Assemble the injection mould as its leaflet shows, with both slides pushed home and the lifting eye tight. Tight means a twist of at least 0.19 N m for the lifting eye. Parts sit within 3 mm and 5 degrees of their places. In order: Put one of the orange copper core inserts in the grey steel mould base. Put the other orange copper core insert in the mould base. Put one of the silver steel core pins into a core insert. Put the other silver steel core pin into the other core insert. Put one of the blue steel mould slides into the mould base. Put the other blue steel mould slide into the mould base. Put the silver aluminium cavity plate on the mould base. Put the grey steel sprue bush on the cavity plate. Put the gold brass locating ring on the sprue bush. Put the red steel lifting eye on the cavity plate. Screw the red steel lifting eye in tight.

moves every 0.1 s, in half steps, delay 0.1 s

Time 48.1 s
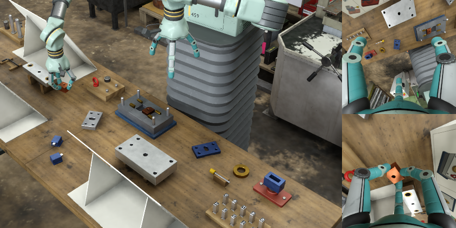C538 R394780653500600499401500517030t500470646i509505641m476514646e410688716 L506698574500600500418500557142t500582647i571459647m429459647e575652565

R574464475500542500500
R574470475502544499500
R574474475502542499500
R573476477502544499500
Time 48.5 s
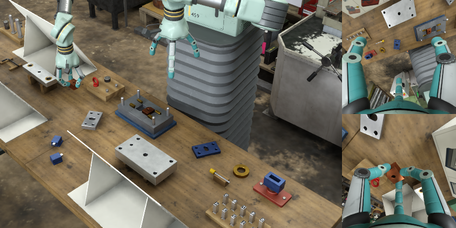C538 R406774649500600499408500540030t500470646i509505641m476514646e410687714 L506698574500600500418500557142t500582647i571459647m429459647e575652565

R572478479500542500500i499498499
R570482480500544500500
R570484480500544500500
R570486480500544500500
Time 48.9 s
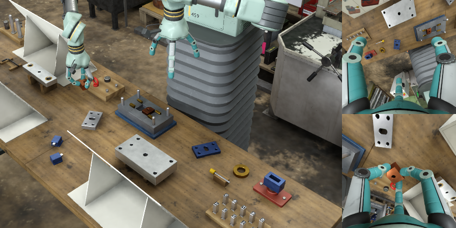C538 R417771645500600500421500561030t500470646i510505641m476514646e410686710 L506698574500600500418500557142t500582647i571459647m429459647e575652565

R570488480500542500500e501500462
R570490480500542500500
R568492481499544498500
R570494483499544498500
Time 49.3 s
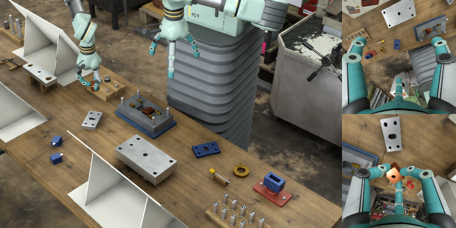C538 R428770641500600500439500579030t500470646i510505641m476514646e410687705 L506698574500600500418500557142t500582647i571459647m429459647e575652565

R569498485500544497500
R572498486502544499500
R572498486502544499500
R570498487500542500500
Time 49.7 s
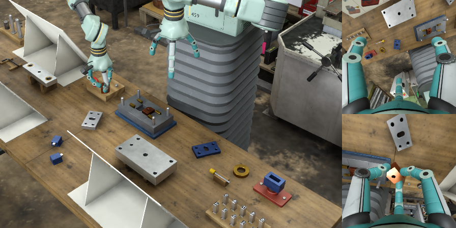C538 R439770638500600500461500592030t500470646i510505641m476514646e411689698 L506698574500600500418500557142t500582647i571459647m429459647e575652565

R570498490500542500500
R570498493499542498500i500499500m515481490
R571500494500544497500
R571500494500544497500
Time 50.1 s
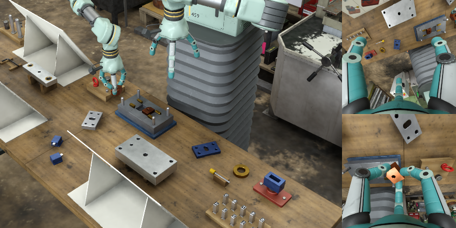C538 R451771636501600500484501599030t500470646i510505642m476514646e412693692 L506698573500600500418500557142t500582647i571459647m429459647e575652565

R574504495502544499500
R574506495500544500500
R573510497500544500500
R572518499499542498500
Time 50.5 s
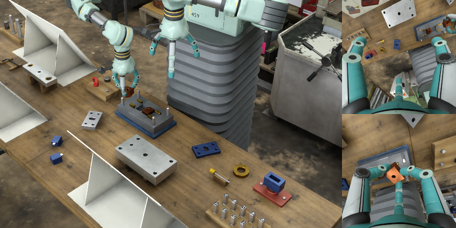C538 R462772635501600500510500600030t500470646i510505642m476514646e414698683 L506698574500600500418500557142t500582647i571459647m429459647e575652565

R568528501499538498500
R554542502500528500500
R534548502500518500500
R517546502
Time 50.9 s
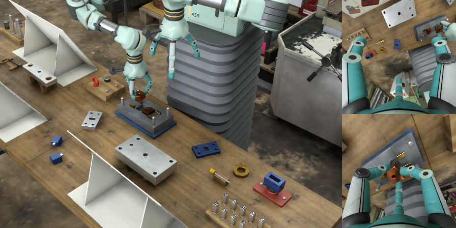C538 R473778635501600499530500595030t500470646i510505642m476514646e418706677 L506698573500600500418500557142t500582647i571459647m429459647e575652565

R506536501
R503520500
R501508502
Re500494497
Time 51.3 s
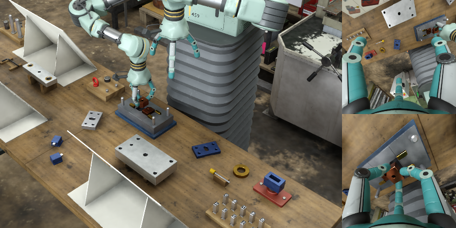C538 R474784635501600499532500595030t500470646i510505642m476514646e419710677 L506698573500600500418500557142t500582647i571459647m429459647e575652565

hold
Rt499517493i499500499
hold
R501496502498500501500
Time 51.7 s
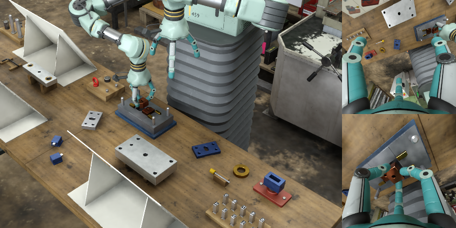C538 R474784635501600499532500595030t500470646i510505642m476514646e419709677 L506698573500600500418500557142t500582647i571459647m429459647e575652565

R500498503498500504500
R498500504499500506500
R498502504500498507500
R498502504500498507500
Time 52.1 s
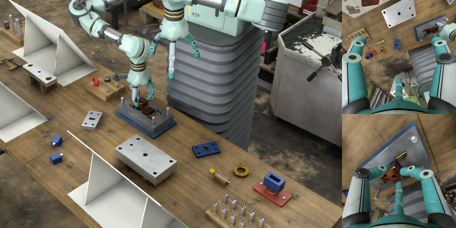C538 R473784635499600499532501595030t500471646i510505641m476514646e419709676 L506698573500600500418500557142t500582647i571459647m429459647e575652565

R500502503
R501502504
R502502503
R502502503
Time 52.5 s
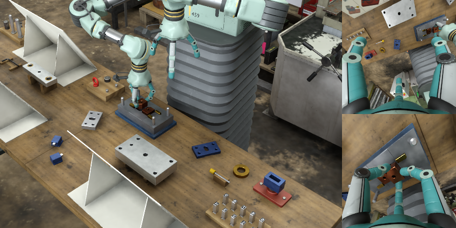C538 R473785635497600499531502595030t500471646i510505641m476514646e420709675 L506698573500600500418500557142t500582647i571459647m429459647e575652565

hold
hold
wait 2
Rt499516493i499501500
R501498502
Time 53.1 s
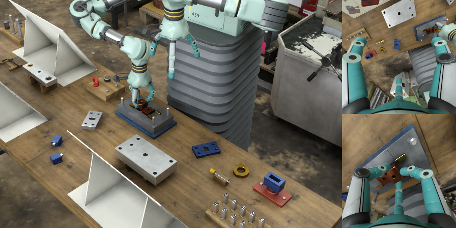C538 R473786636497600499531502595030t500471646i510505641m476514646e420709675 L506698573500600500418500557142t500582647i571459647m429459647e575652565

R500498503
hold
hold
hold
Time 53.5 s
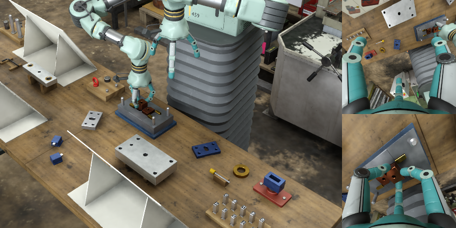C538 R473786636497600499531502595030t500471646i510506642m476514646e420710676 L506698573500600500418500557142t500582647i571459647m429459647e575652565

hold
R503494500
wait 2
R503496500
R503498500t499516494i500499500m516481490
R503500500
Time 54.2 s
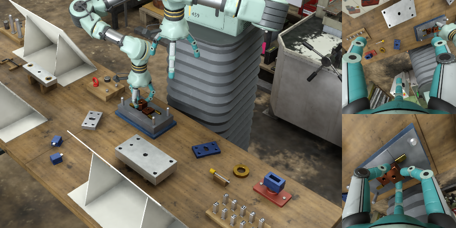C538 R473786635497600499531502595030t500471646i510506642m476514646e420709675 L506698573500600500418500557142t500582647i571459647m429459647e575652565

R501500502
R501500502
R501500502
R501500502
